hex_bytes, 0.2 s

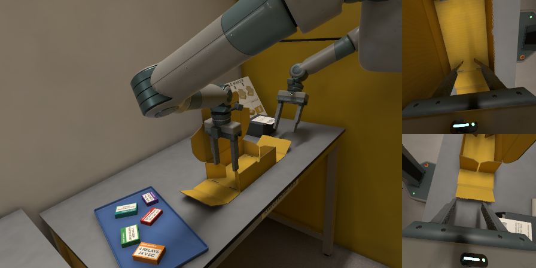R 317 505 1181, -36 86 -37, -73 0 69, 78. L 31 504 909, 0 100 2, 73 1 -69, 75. Base. Camera 584, -5 38 92, 99 12 0

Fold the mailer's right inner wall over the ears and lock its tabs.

7F88048007F37F180964780080080080080080066F800800800
